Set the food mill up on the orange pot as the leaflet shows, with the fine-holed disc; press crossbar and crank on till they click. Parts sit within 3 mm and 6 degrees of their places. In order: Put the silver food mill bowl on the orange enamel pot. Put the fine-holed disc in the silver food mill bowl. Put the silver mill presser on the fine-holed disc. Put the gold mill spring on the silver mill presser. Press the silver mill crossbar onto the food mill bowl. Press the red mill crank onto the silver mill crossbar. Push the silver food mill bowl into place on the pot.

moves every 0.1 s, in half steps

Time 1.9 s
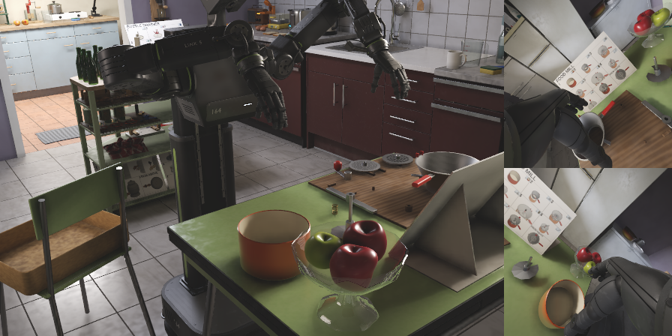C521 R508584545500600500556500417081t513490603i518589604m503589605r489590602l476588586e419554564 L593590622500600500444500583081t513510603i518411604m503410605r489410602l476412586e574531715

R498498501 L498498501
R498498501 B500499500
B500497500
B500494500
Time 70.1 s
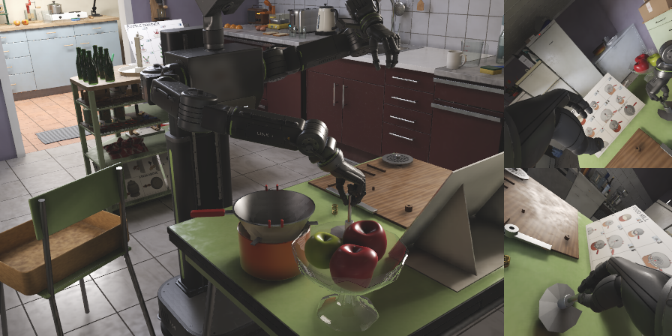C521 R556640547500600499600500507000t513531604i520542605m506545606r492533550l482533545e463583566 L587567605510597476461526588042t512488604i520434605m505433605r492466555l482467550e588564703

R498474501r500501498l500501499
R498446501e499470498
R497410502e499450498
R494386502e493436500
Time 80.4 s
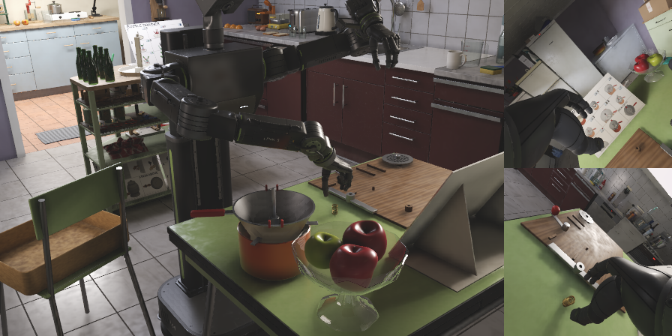C521 R552649584500600500583500556052t513507605i520571606m505572605r492534555l482533550e462588566 L587567605510597476461526588042t512488604i520434605m505433605r492466555l482467550e588563703

R494536499t500505500i500493500m500495500
R494548499499500498500i500491500m500495500
R497548499t500504500i500496500m500495500
R498546501t500504500i500496500m500495500
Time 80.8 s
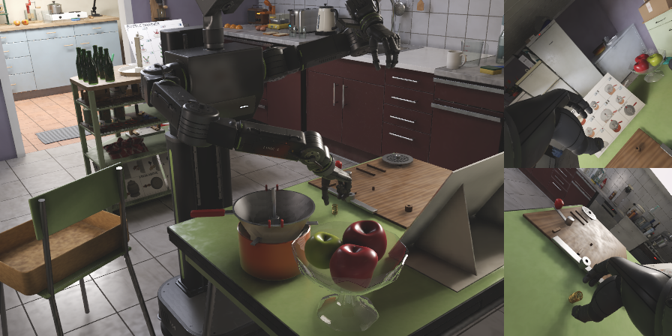C521 R552656584500600500583500556040t513512605i520564606m505566605r492534555l482533550e462592567 L587567605510597476461526588042t512488604i520434605m505433605r492466555l482467550e588563703

R498542501t500504500m500495500
R497528502t500504499i500496499m500498499
R497514502t501516497i500491498m500493498r500500498l500500498
Rt500503500i500499500m500499500r500499500l500499500
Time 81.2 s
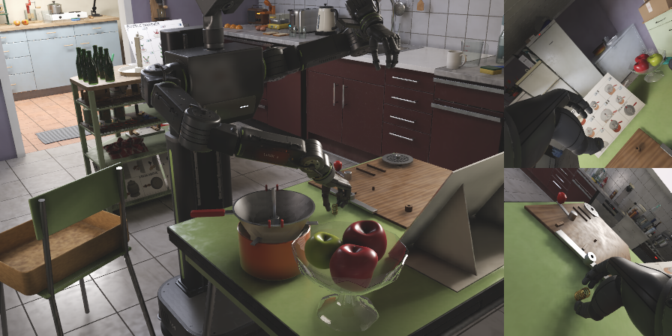C521 R552661584501600500583500556024t513522603i520557605m505560604r492534554l482533549e463596568 L587567605510597476461526588042t512488604i520434605m505433605r492466555l482467550e588563703

Rt500498501i500503501m500501501
Rt499493501m500503501r500500501l500500501
Ri500503500
Rt500505500i500493499m500495500
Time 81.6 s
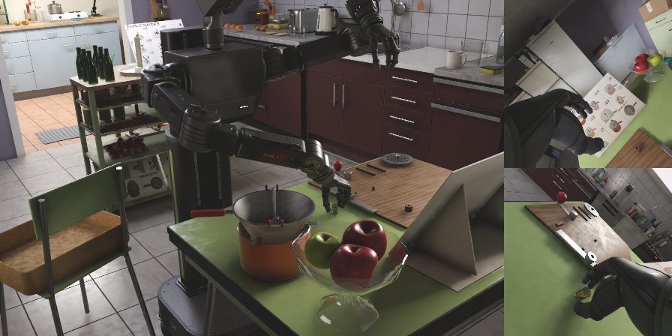C521 R552661584501600500583500556032t513517604i520562606m505562605r492534555l482533550e463596568 L587567605510597476461526588042t512488604i520434605m505433605r492466555l482467550e588563703

Ri500493499m500495500
Ri500494500
Rt500505500i500496500m500495500
Ri500496500m500495500
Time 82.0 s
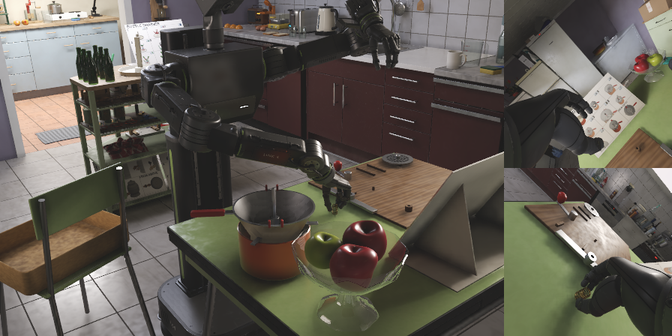C521 R552661584501600500583500556018t513524605i520554605m505556605r492534555l482533550e463596568 L587567605510597476461526588042t512488604i520434605m505433605r492466555l482467550e588563703

Rt500504500i500495500
Rt500504500i500495500m500495500
Rt500505500i500495500m500495500
Rt500501500i500495500m500495500
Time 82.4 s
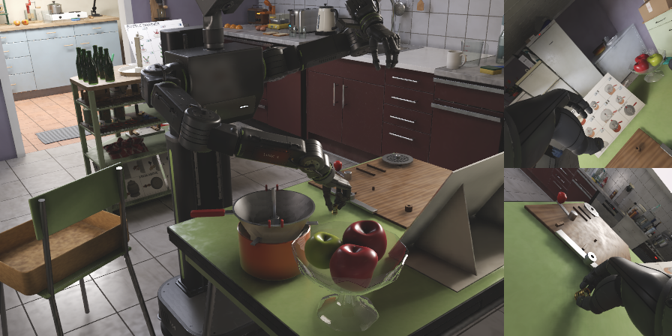C521 R552661584501600500583500556011t513527605i520549606m505551606r492534555l482533550e463596568 L587567605510597476461526588042t512488604i520434605m505433605r492466555l482467550e588563703

Rt500503499i500499499m500499499
Rt500509497i499497498m500498498r500500499l500500498
Rt501512496m500498498r500500497l501500498
Rt501510497
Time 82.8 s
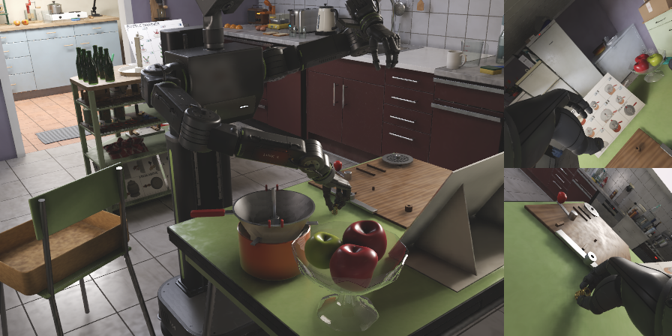C521 R552661584501600500583500556009t513529604i520549605m505551605r492534553l482533549e463596568 L587567605510597476461526588042t512488604i520434605m505433605r492466555l482467550e588563703

Ri499495499m500495499l501500498
Rm500495498r500500498
Rr500500498l500500498
hold
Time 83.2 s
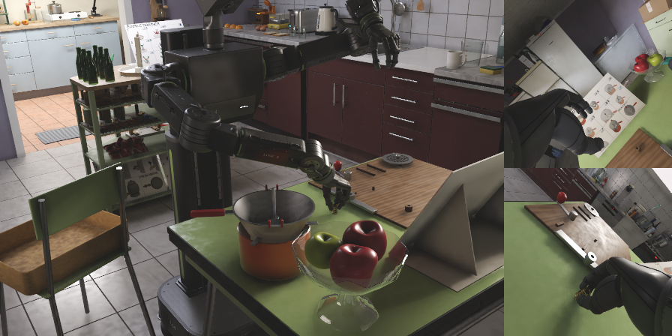C521 R552661584501600500583500556009t513528604i520549606m505551605r492534551l483533547e463596568 L587567605510597476461526588042t512488604i520434605m505433605r492466555l482467550e588563703

Rr500500498l500500498
hold
Rr499500498l500501498
R497494499
R497474499500502500500
R495448496500506500500r500501499l500501499e495460489
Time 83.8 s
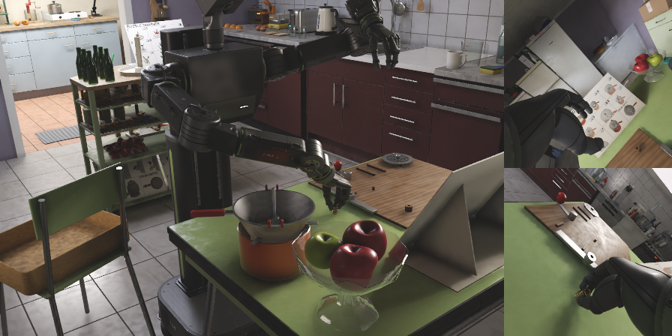C521 R552660584501600500583500556009t513528604i520549606m505551605r491534549l482534544e462595567 L587567605510597476461526588042t512488604i520434605m505433605r492466555l482467550e588563703

R482422480500518500500
R467408460500528500500
R450406437500538500500
R439410420500540500500r500501499
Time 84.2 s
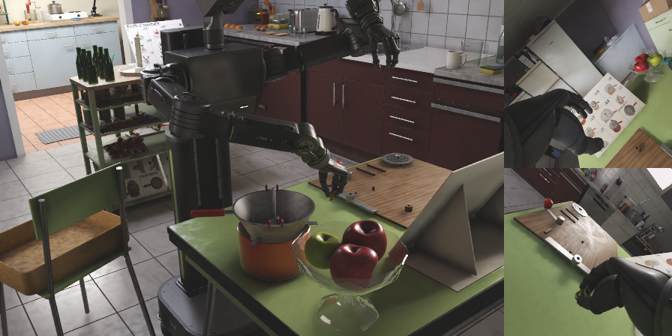C521 R548647579501600499590500544009t513528604i520549606m505551605r492535548l482535543e456584563 L587567606510597476461526588042t512488604i520434605m505433605r492466555l482467550e588563703

R433414412500542500500e420434473
R431418409500544500500e418434480
R430420407501544502500e419440486
R429418405501544502500e422448491
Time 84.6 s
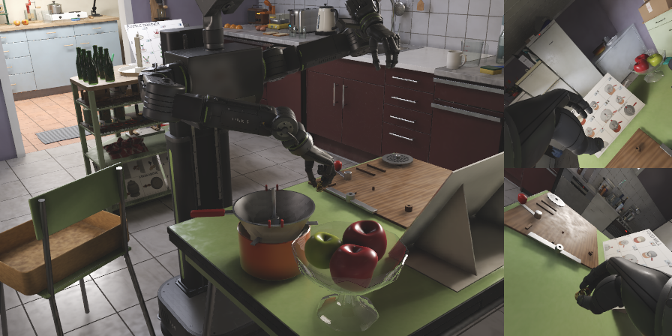C521 R537633564501600499598499521009t513528604i520549606m505551605r492535547l482535543e442573559 L587567605510597476461526588042t512488604i520434605m505433605r492466555l482467550e588563703

R427418406501542502500e426452496
R428418408500544500500e431454500
R428420408500544500500e433460503
R430420407500544500500e439462506
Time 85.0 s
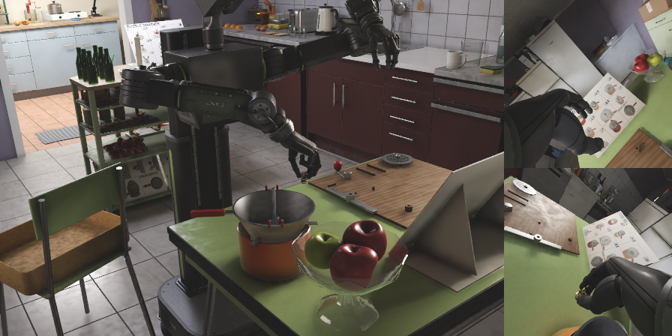C521 R526620548500600500600499496009t513528604i520549606m505551605r492535547l482535543e429565558 L587567605510597476461526588042t512488604i520434605m505433605r492466555l482467550e588563703

R430420407500544500500e446464509
R430420407498542501500
R433426412498540501500
R438438419498538501500
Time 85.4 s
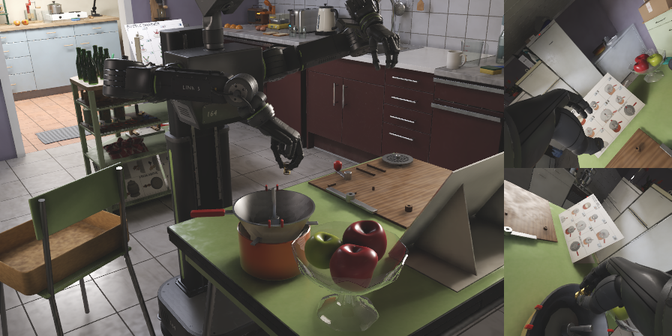C521 R515607533500600499596500472009t513528604i520549606m505551605r492535547l482535543e420560560 L587567605510597476461526588042t512488604i520434605m505433605r492466555l482467550e588564703

R448468434500532500500
R461498451500526500500
R476524470
R489538486e501508497
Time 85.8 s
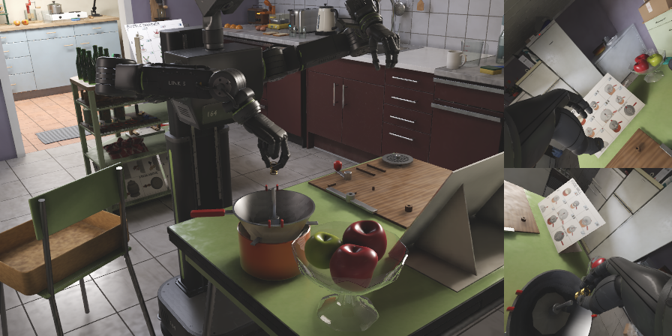C521 R508605523500600500590500457009t513528604i520549606m505551605r492535547l482535543e417559560 L587567605510597476461526588042t512488604i520434605m505433605r492466555l482467550e588564703

R495532496
R498520501
hold
hold
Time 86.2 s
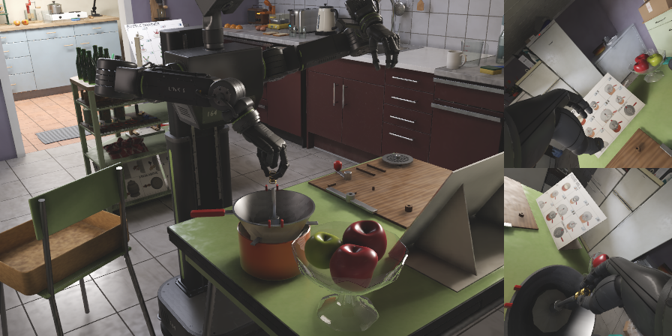C521 R507609523500600500590500456009t513528604i520549606m505551605r492535547l482535543e417560560 L587567605510597476461526588042t512488604i520434605m505433605r492466555l482467550e588563703

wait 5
R499500503
hold
hold
hold
hold
R497502502
R498506504
